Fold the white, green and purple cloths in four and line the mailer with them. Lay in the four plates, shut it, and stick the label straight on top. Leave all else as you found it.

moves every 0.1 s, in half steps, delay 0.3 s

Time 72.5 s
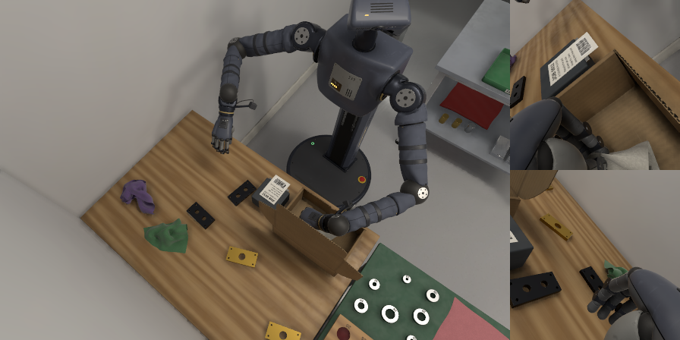C564 R455803426496599483478483404035t515522624i521572625m504572625r487572622l472574609e464778535 L537834355500600500579500439000t513460624i521449626m503448626r487453622l473451610e626788368

L492508506
hold
hold
L500500500
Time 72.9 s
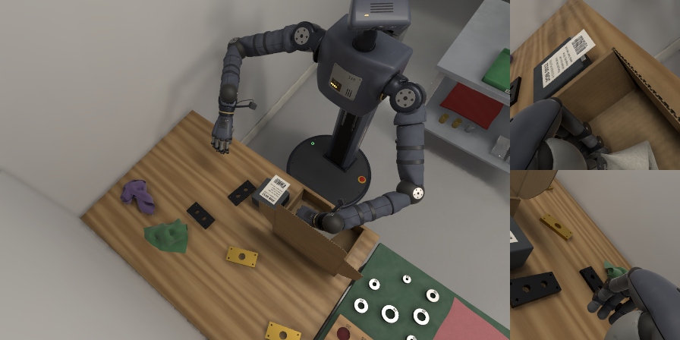C564 R455804426496599483478483404035t515522624i521572625m504572625r487572622l472575609e464778535 L534838358500600500579500439000t513460624i521449626m503448626r487453622l473451610e624790369

hold
hold
hold
hold
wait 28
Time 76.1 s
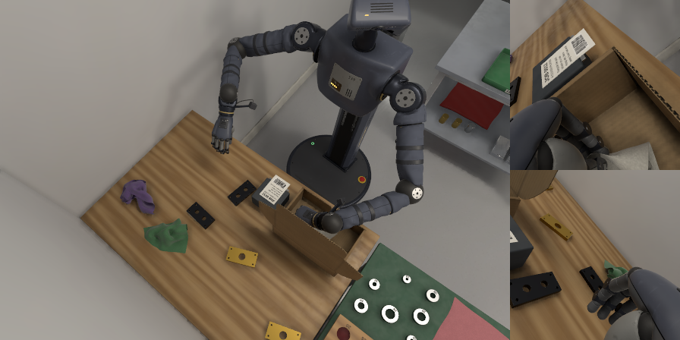C564 R455804426496599483478483404035t515522624i521572625m504572625r487572622l472574609e464778535 L534838358500600500579500439000t513460624i521449626m503448626r487453622l473451610e624790369

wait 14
L505492494
L513484488
L522470477e517478489
L533458467
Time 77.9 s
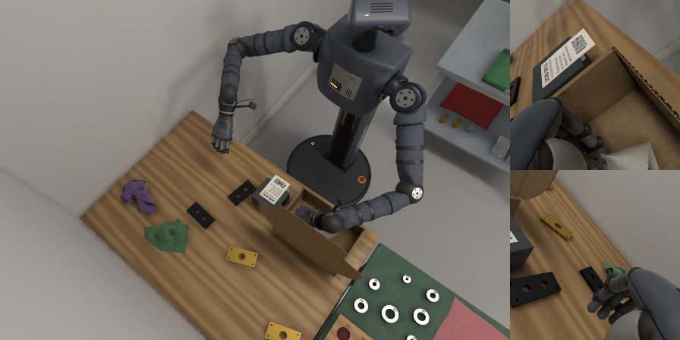C564 R455804426496599483478483404035t515522624i521572625m504572625r487572622l472574609e464778535 L534838358500600500579500439000t513460624i521449626m503448626r487453622l473451610e624790369

L535448464
L533446467
L526446475
L521444481
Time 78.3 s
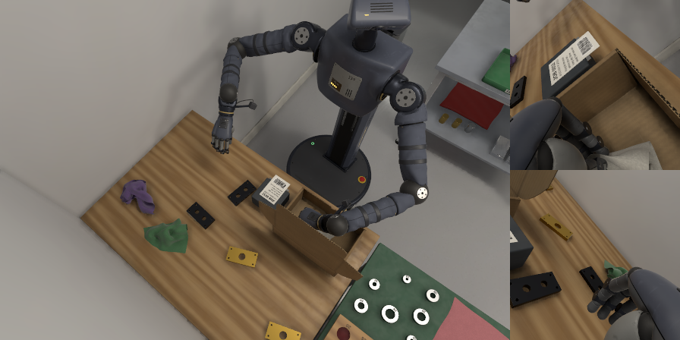C564 R455803426496599483478483404035t515522624i521572625m504572625r487572622l472574609e464777535 L539830352500600500579500439000t513460624i521449626m503448626r487453622l473451610e628785366

L516442487
L510442495
L504434498502498501500
L502426501502494501500
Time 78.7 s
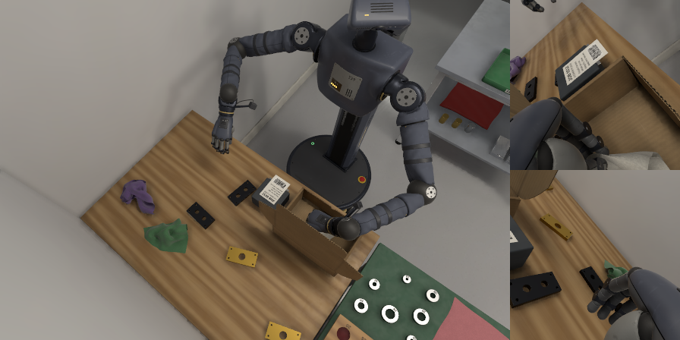C564 R455804426496599483478483404035t515522624i521572625m504572625r487572622l472574609e464777535 L545818347500600500579500439000t513460624i521449626m503448626r487453622l473451610e631780364

L500420503502492501500
L499418504502490501500
L498418509502488501500
L500420513502486501500
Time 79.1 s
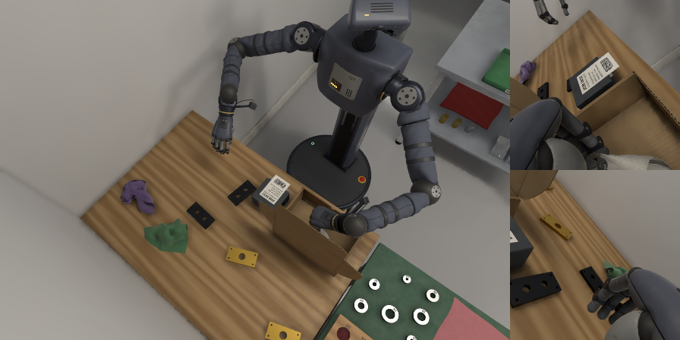C564 R455804426496599483478483404035t515522624i521572625m504572625r487572622l472574609e464777535 L545804347499600500581501441000t513460624i521449626m503448626r487453622l473451610e632775362

L498428512503486503500e505472491
L495438512503484503500
L492450512502484504500
L490462512502484504500
